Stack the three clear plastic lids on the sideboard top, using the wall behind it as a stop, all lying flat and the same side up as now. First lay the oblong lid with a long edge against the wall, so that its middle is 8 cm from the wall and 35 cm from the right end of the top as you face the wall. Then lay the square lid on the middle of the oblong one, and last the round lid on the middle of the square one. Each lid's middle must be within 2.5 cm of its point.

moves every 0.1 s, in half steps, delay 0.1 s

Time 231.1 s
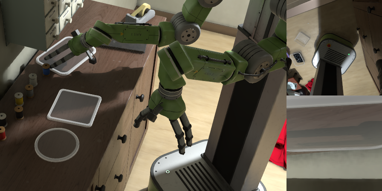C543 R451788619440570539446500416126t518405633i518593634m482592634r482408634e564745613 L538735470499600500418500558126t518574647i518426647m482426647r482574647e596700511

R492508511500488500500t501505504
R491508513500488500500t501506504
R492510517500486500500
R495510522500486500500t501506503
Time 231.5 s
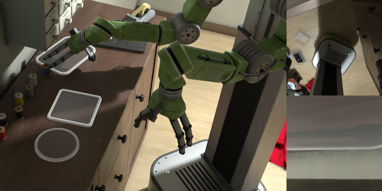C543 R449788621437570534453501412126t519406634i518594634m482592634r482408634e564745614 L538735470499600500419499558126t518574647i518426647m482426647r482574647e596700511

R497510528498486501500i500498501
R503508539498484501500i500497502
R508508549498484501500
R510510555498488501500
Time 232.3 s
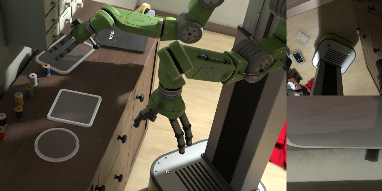C543 R449789636432570522469499405126t519411636i518595633m482592634r482408634e569746616 L537735471499600500419500558126t518574647i518426647m482426647r482574647e596700511

Rt499497498
Ri500495503
Ri500494503
R504504503t500503502m500497502r500503502
R502494504t500509507i500490507m500491507r500509507
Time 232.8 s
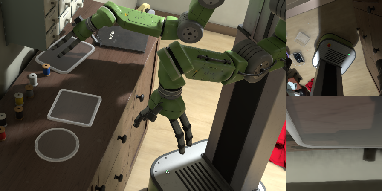C543 R450789639432570521469498405126t518407634i518594633m482592634r482408634e569746617 L537735471499600500419500558126t518574647i518426647m482426647r482574647e596700511

R502482504t500512509i500487509m500488509r500512509
R504470500t500511508i500488508m500488508r500512508
R509466491503502501500t500511506i500488508m500487507r500513507
R526476470503506501500t500506503i500490506m500494504r500506504
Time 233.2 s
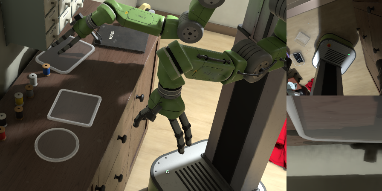C543 R451785639432570522469500405126t518420644i518582642m482580643r482419643e570745616 L537735471499600500419500558126t518574647i518426647m482426647r482574647e596700511

R540488448500512500500t500502501i500496503m500496503r500504503
R549494435500514500500i500495502m500497501r500503501
R553496429500514500500t500501501
R554498426500514500500t500501500i500498500
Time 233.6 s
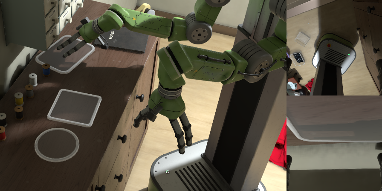C543 R461782625435570529460501408126t518424646i518574646m482573647r482427647e578745616 L537735471499600500418500558126t518574647i518426647m482426647r482574647e596700511

R552500427500514500500t500505502i500490503m500491503r500509503
R545508439500514500500t500502500i500500499m500501500r500499500
R534514455498510501500i500501500m500501500r500499500
R518522476
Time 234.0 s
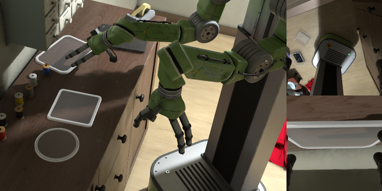C543 R471783612437569536451500413126t518427647i518571647m482571647r482429647e581745618 L537735471499600500419500558126t518574647i518426647m482426647r482574647e596700511

R502524495499502498500
R492516506499500498500
R489508510500496500500
R490504507500492500500
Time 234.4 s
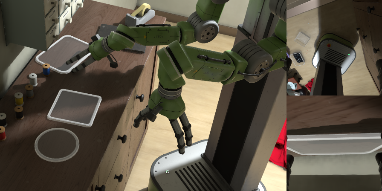C543 R470787612438570535451501413126t518427646i518573647m482572647r482428647e581745618 L537735471499600500419500558126t518574647i518426647m482426647r482574647e596700511

R494500505500490500500
R498498505500490500500
R498498505500490500500
R499498507500492500500
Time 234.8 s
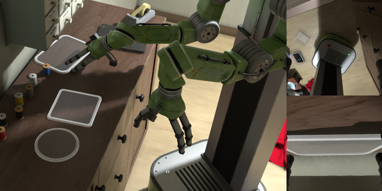C543 R468787613435570530458501409126t518427646i518573647m482572647r482428647e582745618 L537735471499600500419500558126t518574647i518426647m482426647r482574647e596700511

R499500507500492500500
R499500507500490500500
R499498507500490500500
R497498508501490502500
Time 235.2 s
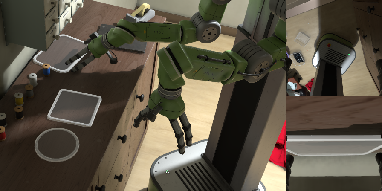C543 R468787614434570527464501407126t518427646i518573647m482572647r482428647e583745618 L537735471499600500419500558126t518574647i518426647m482426647r482574647e596700511

R497500508501490502500
R500500509500490500500
R501498511500490500500
R500498509498492501500
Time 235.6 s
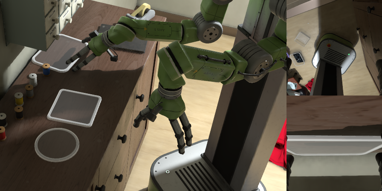C543 R467787616432570522471501404126t518427646i518573647m482572647r482428647e585745618 L537735471499600500419500558126t518574647i518426647m482426647r482574647e596700511

R500498509498494501500
R499498507500496500500
hold
hold
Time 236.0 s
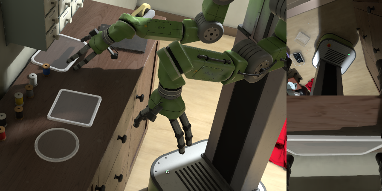C543 R467787617431570518475500403126t518427646i518573647m482572647r482428647e586745618 L537735471499600500419500558126t518574647i518426647m482426647r482574647e596700511

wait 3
R498500501
R496500502
R493500503
R494500505
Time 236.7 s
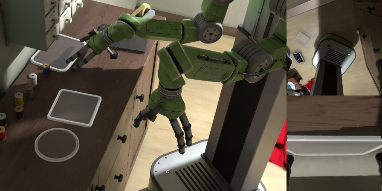C543 R466787617431570519474500403126t518427646i518573647m482572647r482428647e585745617 L537735471499600500419500558126t518574647i518426647m482426647r482574647e596700511

R494500505
R494500505
R493500503
R493498503
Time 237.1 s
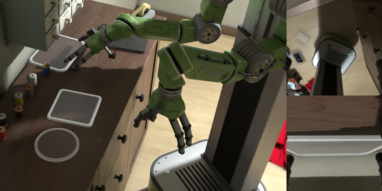C543 R464787618431570518475500403126t518427646i518573647m482572647r482428647e583745617 L537735471499600500419500558126t518574647i518426647m482426647r482574647e596700511

R491498504
R491500504
R493500503
R495500504
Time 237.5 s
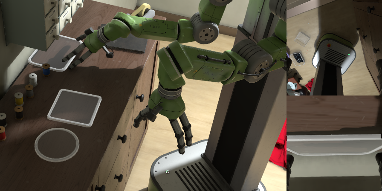C543 R462787619431570518474500403126t518427646i518573647m482572647r482428647e582745617 L537735471499600500419500558126t518574647i518426647m482426647r482574647e596700511

R495500504
R495500504t500500501
R501500502
Rt500501501
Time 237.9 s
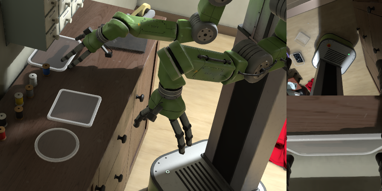C543 R461787619431570519474500403126t518426646i518574647m482572647r482428647e581745616 L538735471499600500419500558126t518574647i518426647m482426647r482574647e596700511

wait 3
Ri500499500
Rt500500499i500501499m500503499r500498499
R502492499t500493496i500507496m500508496r500492496
R503480501t500486491i500515491m500513492r500487492
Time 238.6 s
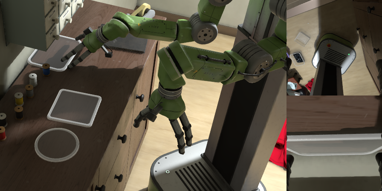C543 R461788619431570519474501403126t518426647i518573646m482573647r482427647e581745616 L537735471499600500419500558126t518574647i518426647m482426647r482574647e596700511

R497474504t500483488i500518489m500517489r500483489
R489476505t500483488i500517489m500518488r500482488
R468486508500502500500t500490493r500487492
R449500513
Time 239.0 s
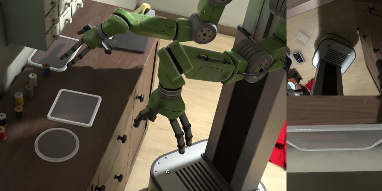C543 R460783620431570518474500403126t518409635i518591636m482590637r482411637e580745616 L537735471499600500419500558126t518574647i518426647m482426647r482574647e596700511

R437510516500504500500
R434512520
R448514516500502500500
R468518508500502500500
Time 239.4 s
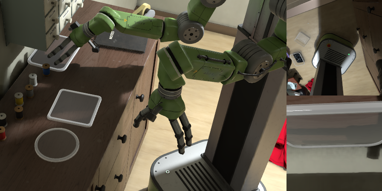C543 R445785623431570520472500404126t518404632i518596633m482596633r482403632e564745615 L537735471499600500419500558126t518574647i518426647m482426647r482574647e596700511

R488520503
R499518503
R505512506
R508510512t500501500
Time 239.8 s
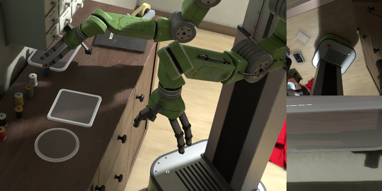C543 R442789624431570521471500404126t518403631i518596632m482596633r482403632e562745615 L537735471499600500419500558126t518574647i518426647m482426647r482574647e597700511

R512508521
R514508529t501501500
R514508535
R517508541
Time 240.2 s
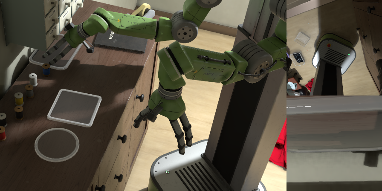C543 R444789629431570521471500404126t517404631i518597632m482596633r482403632e564745616 L537735470499600500419500558126t518574647i518426647m482426647r482574647e596700511

R516508543t502501501
R515508542
R512508536i500498501
R508508532
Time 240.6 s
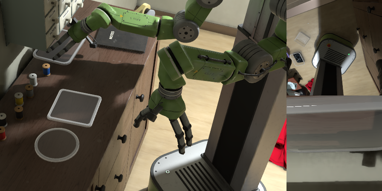C543 R446789637432570521471500404126t518404631i518597632m482596633r482403632e566745617 L537735471499600500419500558126t518574647i518426647m482426647r482574647e596700511

R502510523
R495510513t502502501
hold
R498510505
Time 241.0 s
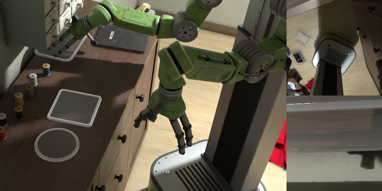C543 R446789640432570521471501404126t519404630i518597632m482596633r482403632e564745617 L538735470499600500419499558126t518574647i518426647m482426647r482574647e596700511

Rt501501501
Rt500502501i500495503m500496502r500503502
Rt499505503i500491506m500491505r500508505
R503510507t499507504i500487508m500488507r500512507
R509510509t500506505i500488508m500492505r500509505
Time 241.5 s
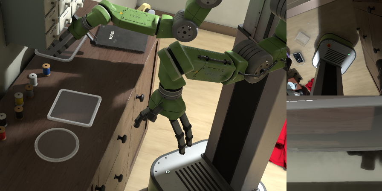C543 R446789641432570521471501404126t519404630i518597632m482592635r482406634e564745617 L538735470499600500419499558126t518574647i518426647m482426647r482574647e596700511

R512510512i500491506m500499502r500503502
R510512517t501501502i500495503m500504498r500497498
R506514517t501499500i500497502m500506497r500495497
R499514516t501498499i500498501m500505497r500494497
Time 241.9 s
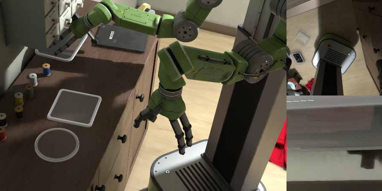C543 R447788643432570521471501404126t517408634i518594634m482587639r482413638e565745617 L538735470499600500418499558126t518574647i518426647m482426647r482574647e596700511

R497514512i500499501m500505497r500495497
Ri500499501
Rt501498499i500499501m500503498
Ri500499501r500498499
